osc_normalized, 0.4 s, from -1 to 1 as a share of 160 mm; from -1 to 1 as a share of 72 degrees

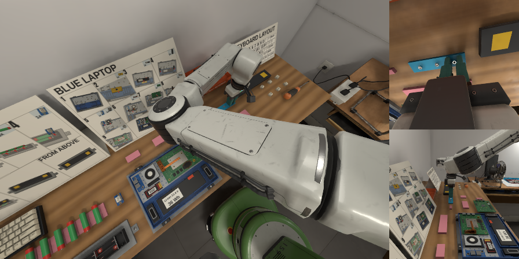R 692 -200 22, 0 0 -100, 0 -100 0, 13. Base. Head -35 68. Camera 489 162 569, 31 -22 -93, -57 -82 0

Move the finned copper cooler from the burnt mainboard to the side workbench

[-0.008, 0.017, 0.150, 0.000, 0.000, 0.000, -0.13, 0.000, 0.000, 0.000, 0.000, 0.000]
